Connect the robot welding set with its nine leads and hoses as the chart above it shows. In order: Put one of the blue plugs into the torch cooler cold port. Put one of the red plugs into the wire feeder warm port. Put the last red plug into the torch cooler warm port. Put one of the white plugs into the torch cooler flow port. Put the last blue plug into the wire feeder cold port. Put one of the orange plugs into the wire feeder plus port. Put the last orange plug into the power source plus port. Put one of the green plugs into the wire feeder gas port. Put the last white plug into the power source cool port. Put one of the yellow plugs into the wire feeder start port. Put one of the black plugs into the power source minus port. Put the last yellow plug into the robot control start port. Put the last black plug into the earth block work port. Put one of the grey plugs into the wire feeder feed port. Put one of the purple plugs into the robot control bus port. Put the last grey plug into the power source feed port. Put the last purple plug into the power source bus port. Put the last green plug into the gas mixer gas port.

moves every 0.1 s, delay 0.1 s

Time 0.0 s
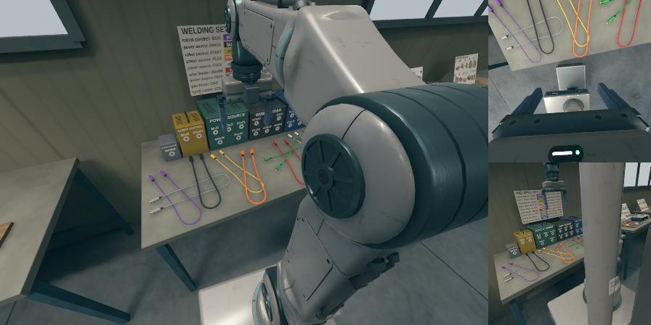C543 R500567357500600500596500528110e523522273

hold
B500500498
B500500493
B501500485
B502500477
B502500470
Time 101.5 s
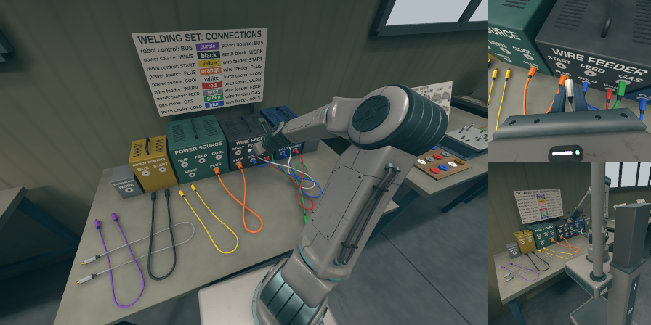C543 R506632409457576549575500566015e555537312

R477503490
R488502495499500499500
hold
R499499500
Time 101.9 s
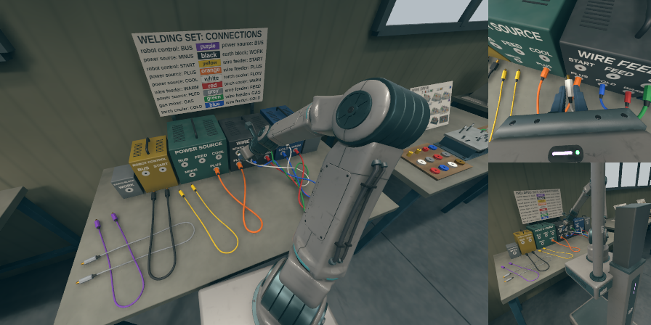C543 R495634404458577547575500566015e547534312

hold
R499500500
R491503498500504500500
R483505495499508500500
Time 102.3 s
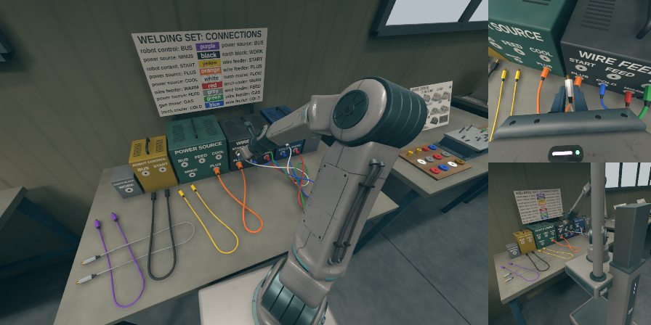C543 R495634404458578548575500566015e547534312

R477507492499512499500
R476508491499513499500
R477507492499513499500
R480506493499511499500
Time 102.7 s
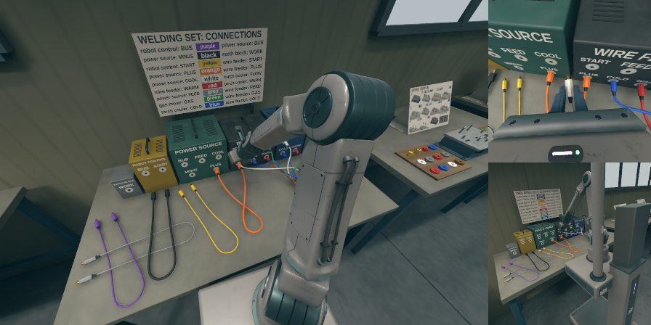C543 R486637401467579553585501552015e535531311

R481505494499510499500
R483505494499510500500
R482505495499509500500
R483505496499508500500
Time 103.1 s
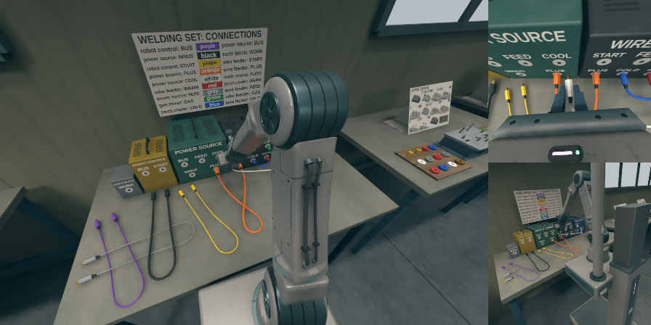C543 R477639399477580556592501538015e514530308

R485504500499507499500
R488502504499505499500
R492500504
hold
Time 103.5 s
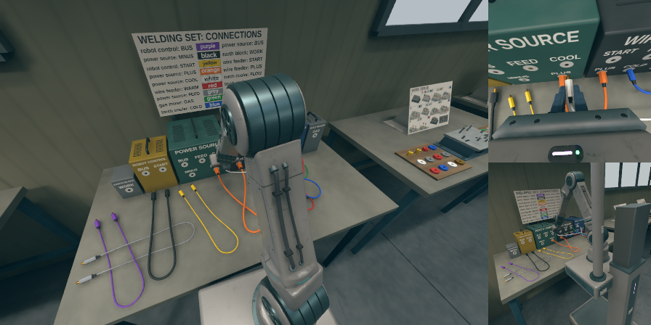C543 R473640400481580556595500531015e504531306

hold
hold
hold
R498500506
R495500512
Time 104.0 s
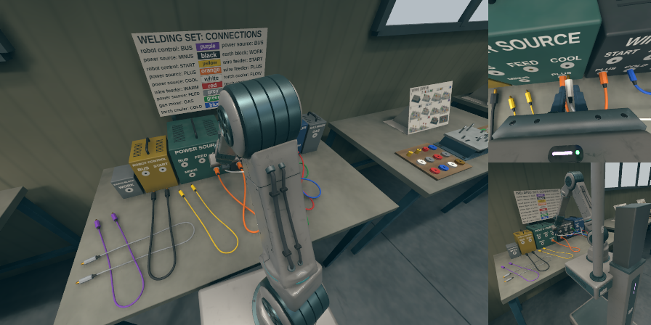C543 R472640400481580556595500531015e503531306

R494500514
R495500513
R496499511
R496499512
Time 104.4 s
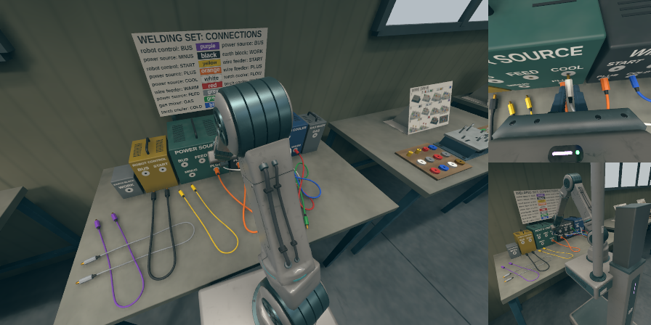C543 R471640405481581556595500532015e500533310

R495500513
R495500514
hold
hold
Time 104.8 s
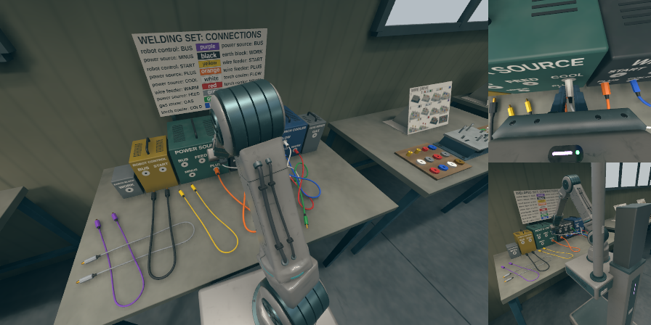C543 R469640408482582555595500532015e498535313

R498500504
R500500499
R501500498
R501499498
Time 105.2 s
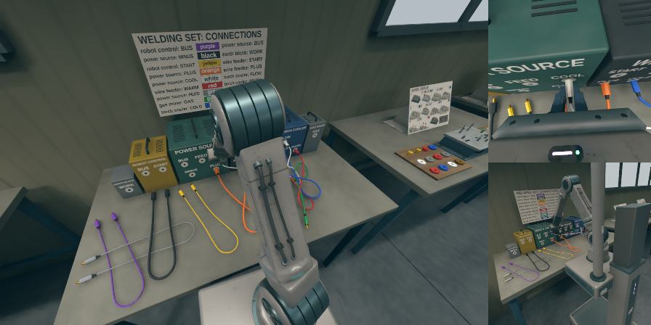C543 R470640407482581556595500532015e499534311

hold
hold
R501499498500501500514
hold
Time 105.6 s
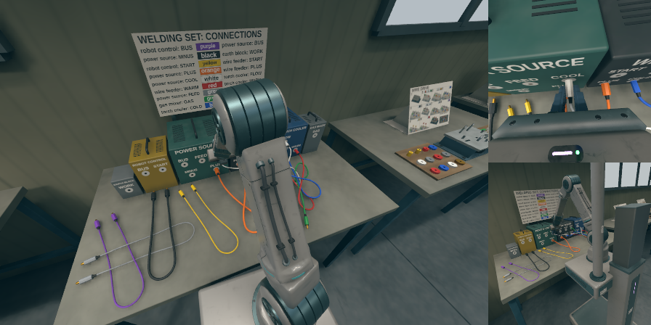C543 R470640407481581556595500532015e500534311

hold
R500500500
R500495497
R501486491500499500500
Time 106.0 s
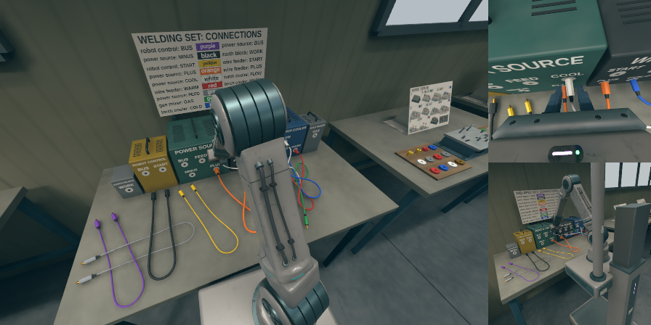C543 R470640407482581556595500531029e499534311

R493485485499497500500
R478493480498493499500
R465508480497490498500
R461521481497489499500
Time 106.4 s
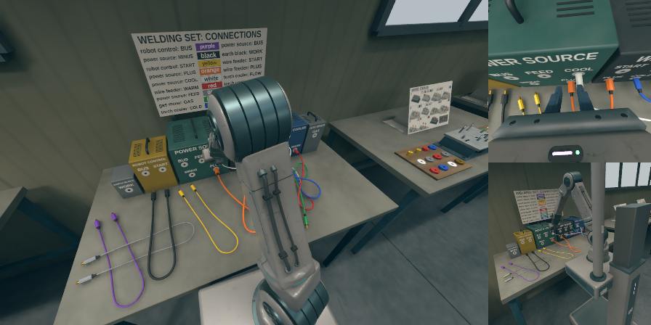C543 R462637399478582553592500539029e498532305

R463530484497490499500
R464534484497490498500
R464532484497491498500
R467528485497491499500
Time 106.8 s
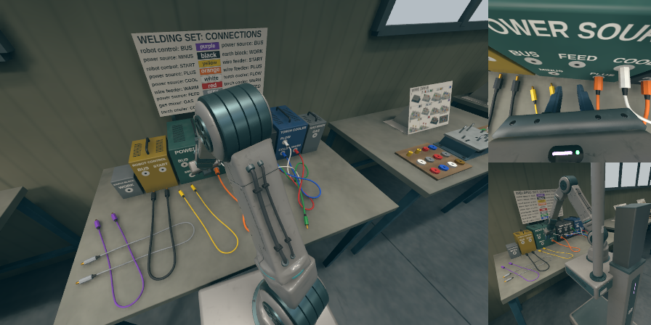C543 R448649393473584546586499551029e494535310

R473523487498492499500
R480517491498494499500
R487509494
R495503498
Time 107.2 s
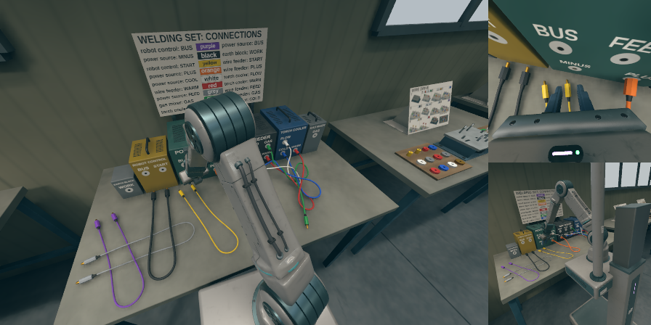C543 R438657389471586541581500559029e488540315

hold
hold
R500500500
R500505499500499500500
R500514499
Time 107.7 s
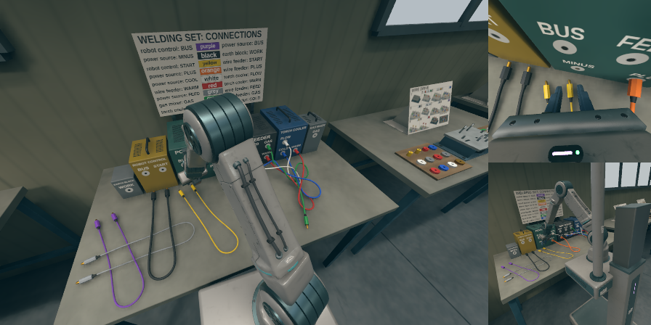C543 R437658389470586541581500559029e487541316

R501520500500499500500
R501521500
R500519500
R500518500
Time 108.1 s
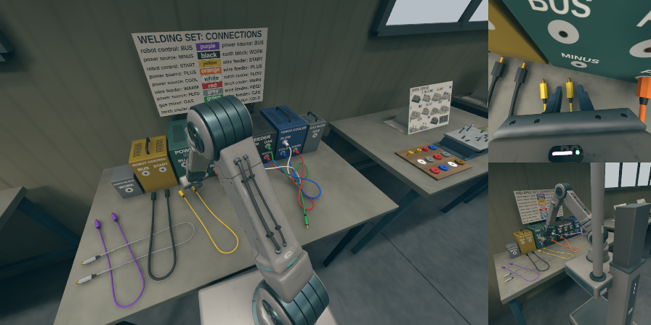C543 R438665388470586540580500560029e487544320

R500513500
hold
hold
hold
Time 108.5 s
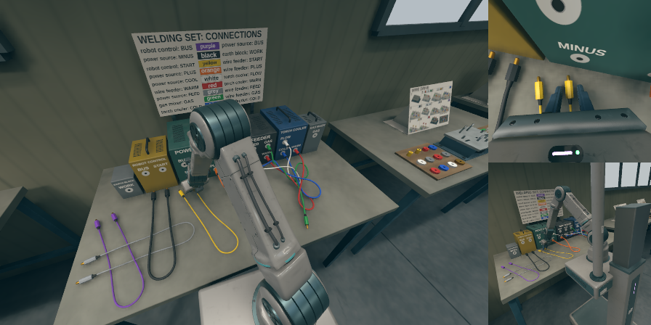C543 R438670388470586540580500560029e486547324

R500500500500500500471
hold
hold
hold
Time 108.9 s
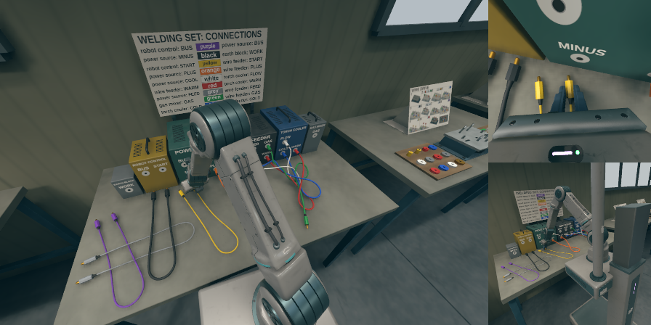C543 R438670388470586540580500560015e486547324

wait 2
R507489501500501500500
R515476502500502500500
R524462503500503500500
R529457503500504500500
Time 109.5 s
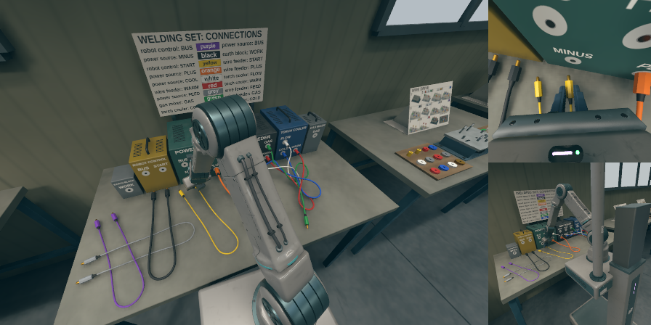C543 R441663389470586541581500558015e489544322

R531454504500505500500
R533454504500505500500
R537458507500505500500
R543465509500506500500
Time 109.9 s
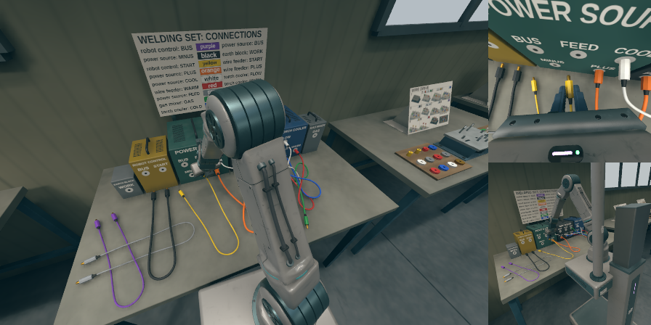C543 R455644390473586543585500553015e498534310

R549476512500507500500
R552486515500508500500
R554496518500508500500
R553502520500508500500e513500507
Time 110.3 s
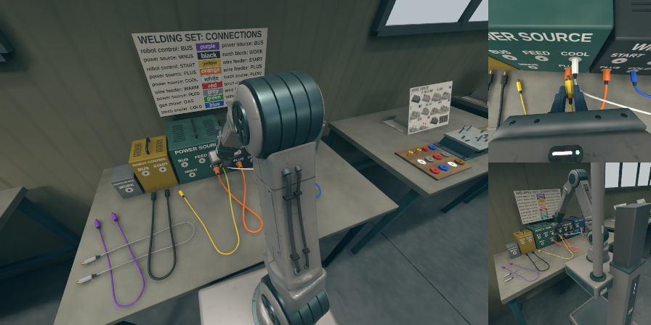C543 R475635396477586546590501544015e508529304

R549509521500508500500
R542513523501507499500
R528512523501505499500
R513508518
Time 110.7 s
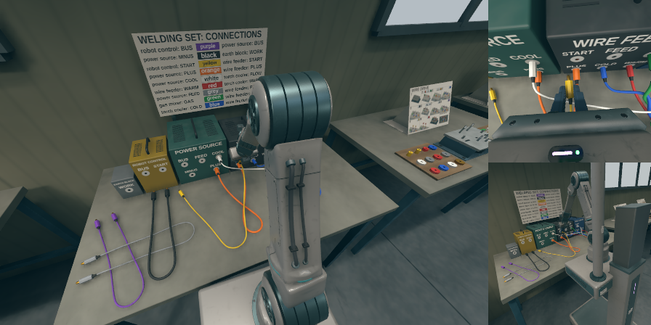C543 R494639404483586548594500534015e513530309

R504503510500501500500
hold
hold
R500500500
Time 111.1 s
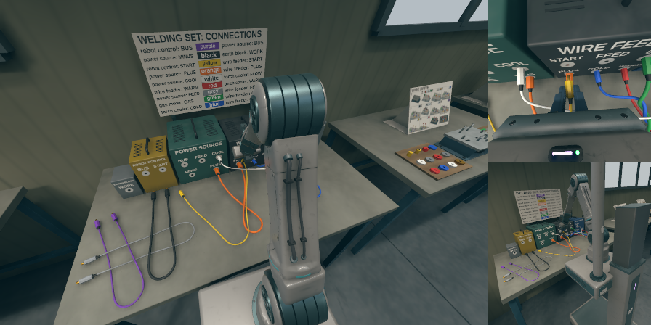C543 R496641408483586549594500533015e514532313

R499500501
R498500507
R496500513
R495500515
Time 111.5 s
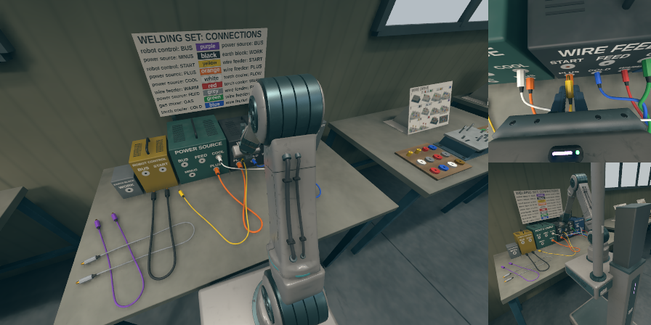C543 R495641410483586549594500533015e513533314

R495500513
R496500511
R496499511
R495500513
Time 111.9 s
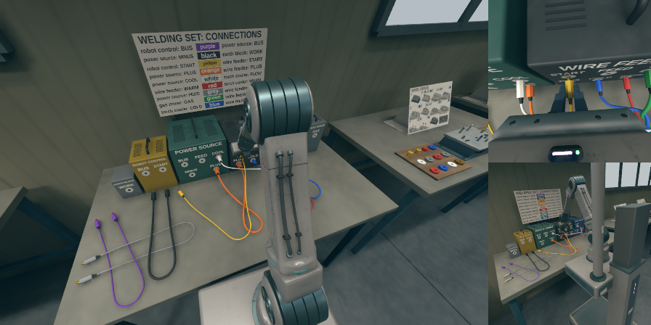C543 R494641415483586548594500533015e511535318

R495500514
R496500513
R497500510
hold
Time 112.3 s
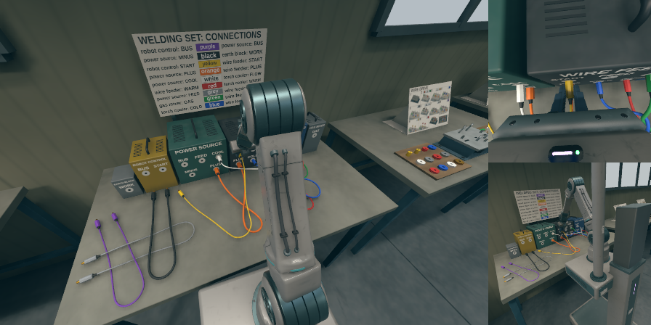C542 R493641417483587547594500533015e509536321

R496500510
R497500509
R498500504
R500500499
R500500498
hold
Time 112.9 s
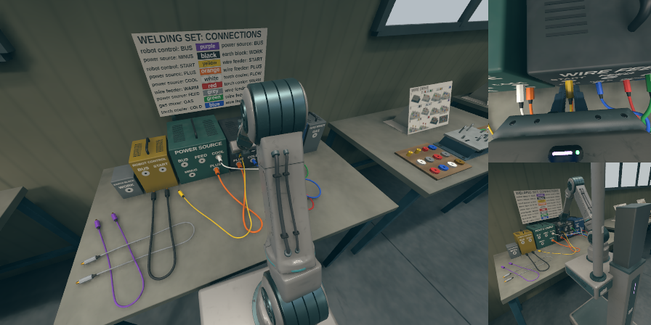C543 R493641416484586548594500533015e510536319

R501499499
hold
R501500499500500500514
hold
hold
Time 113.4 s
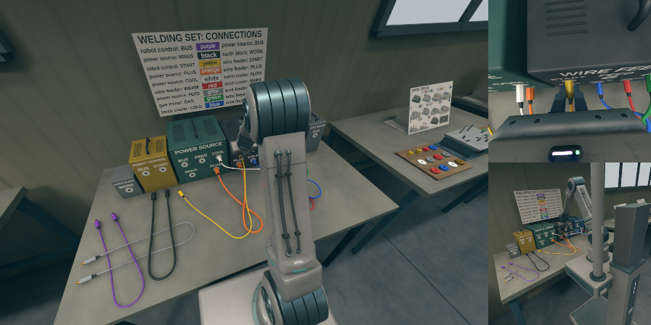C543 R493641416483586549594500533019e511535319

hold
R500498499
R499488494
R496478487500500500506
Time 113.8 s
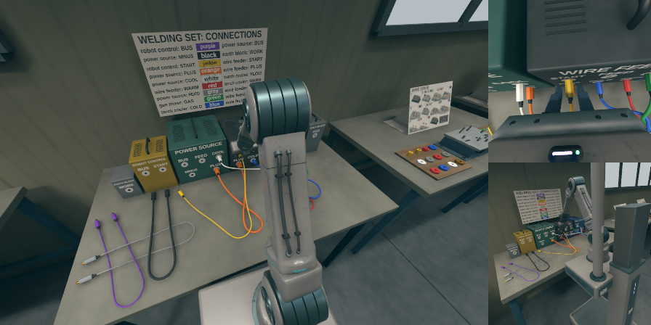C543 R493641416483586549594500533029e511535318

R480475482
R463479480
R451488480
R449497480
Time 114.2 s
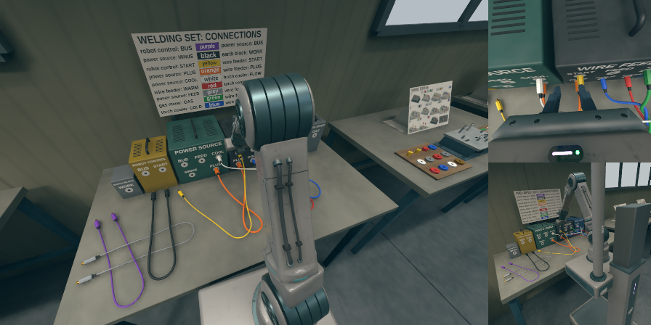C543 R485632409483586549594500533035e507531309

R449507480
R449515480499499500500
R450519481
R451521482
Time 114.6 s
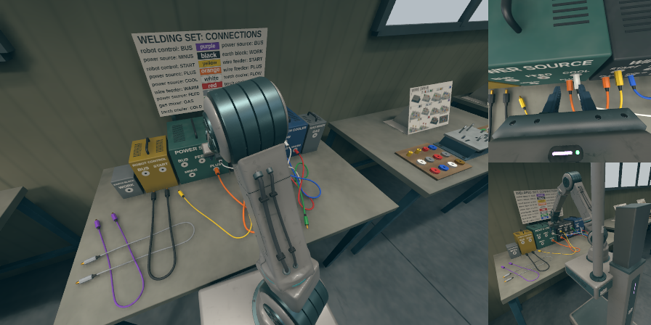C543 R464633401483586548594500533035e497532304

R452522481
R452522481
R452522481
R451522481
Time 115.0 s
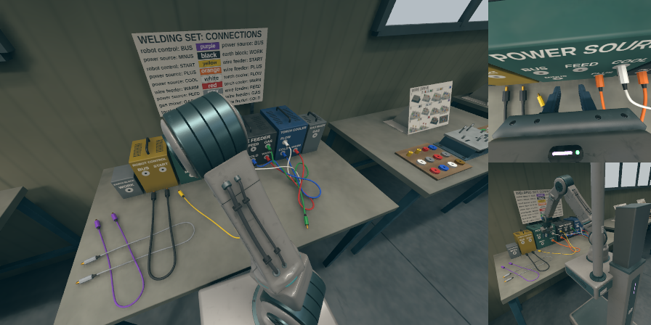C543 R444642393483586548594500534035e483537302

R451522481
R452521481e462523486
R454520482e465523485
R456518483499499500500e469523486
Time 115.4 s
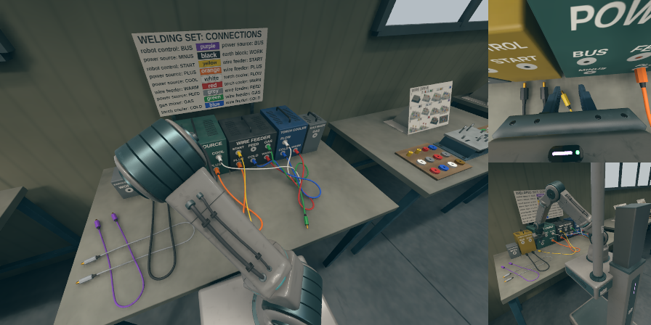C543 R421652385483586548594500534035e463548296

R466513487e477518490
R477508491e485512493
R489503495e493506496
Re498502499
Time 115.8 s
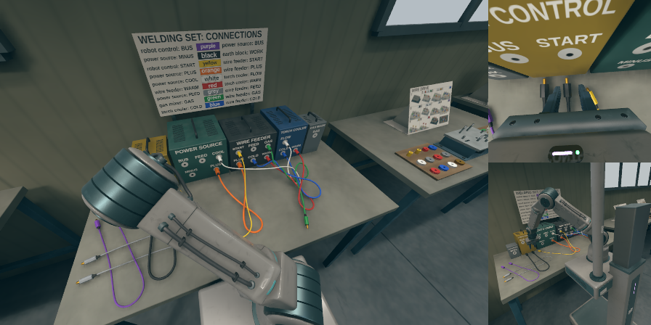C543 R409657380483587547594500534035e457553293

R500500500
hold
hold
hold
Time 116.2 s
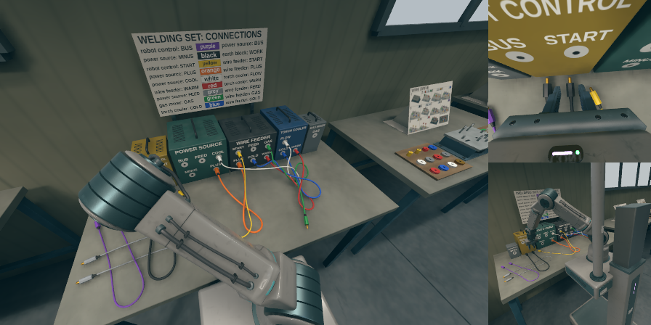C543 R408658380483586547594500534035e456554292

hold
R501500500
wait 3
R500509500
R500518501
R500523501
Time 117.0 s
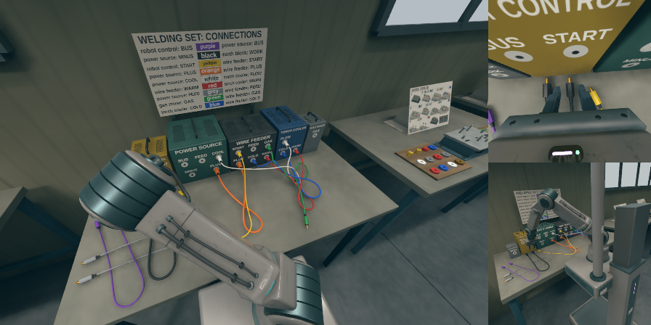C543 R408659380482586547594500534035e456554293

R500521500
R501518500
R501516500
R500510500
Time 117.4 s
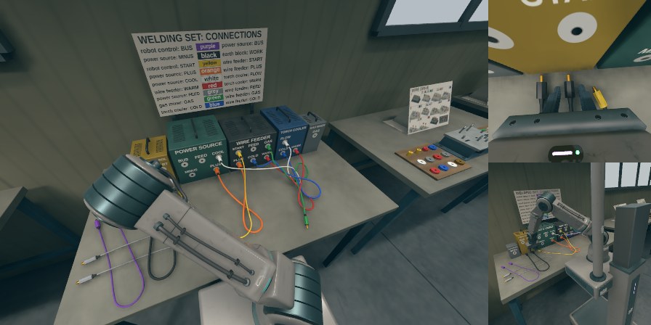C543 R408667380483586547594500534035e453558296

hold
hold
R500499500500500500465
hold
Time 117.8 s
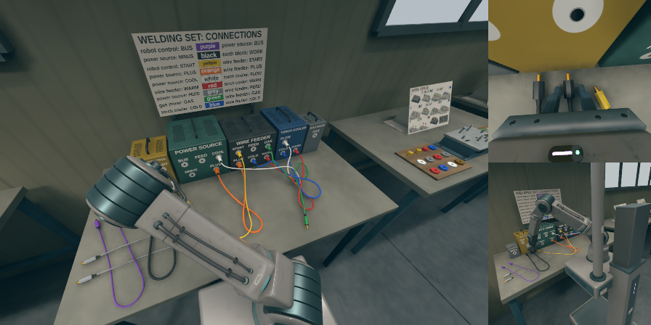C543 R408670380483586547594500534035e452560296

R500500500
hold
hold
hold
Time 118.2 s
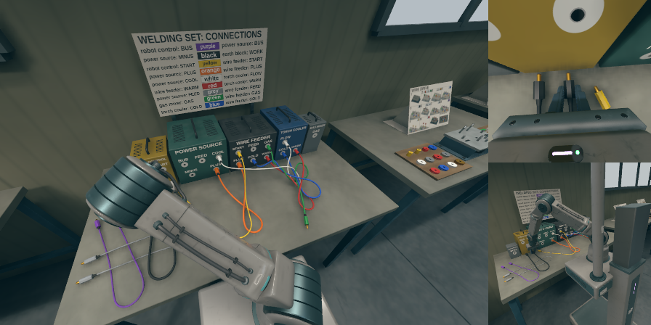C543 R408670380483586547594500534020e452560296

hold
R506493494
R513484490
R523474494
R533472504
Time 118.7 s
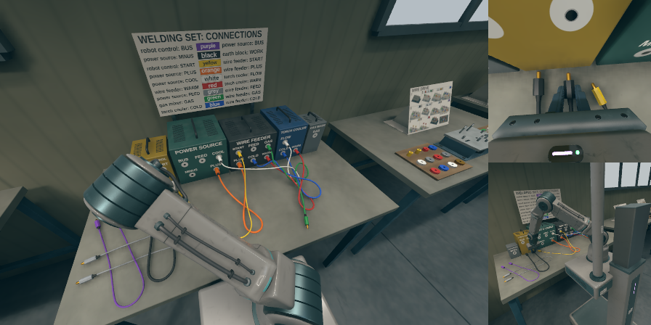C543 R411667378482586547594500534020e454556294

R542479511
R547488513
R547498513
R543504513499501499500
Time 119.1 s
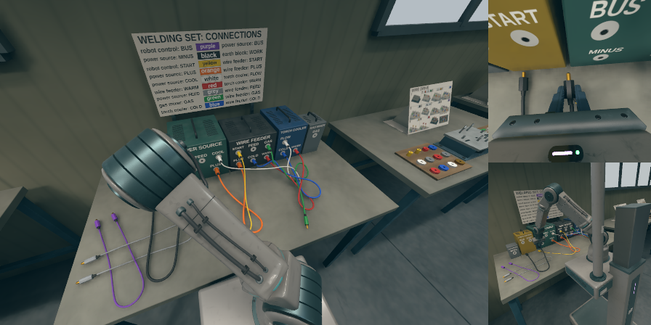C543 R426658381482586547594500534020e466546297

R530505513
R516503513
R506501508
hold
